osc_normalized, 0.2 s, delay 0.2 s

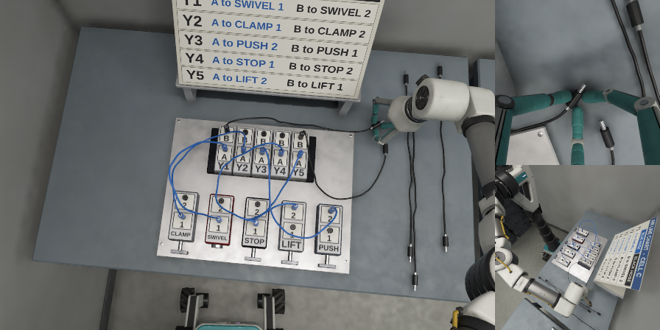R 691 -393 13, 16 12 -98, -79 -58 -19, 15, tips 0 -15 199, 11 7 199, -11 6 199. Base. Camera 310 -67 1083, 24 1 -97, 2 -100 -1

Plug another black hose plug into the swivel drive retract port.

[0.002, 0.005, 0.030, 0.000, 0.000, 0.000, 0.73, 0.000, -0.024, 0.001, 0.031, 0.019, 0.005, -0.030, 0.013, 0.000, 0.000, 0.000, 0.000]
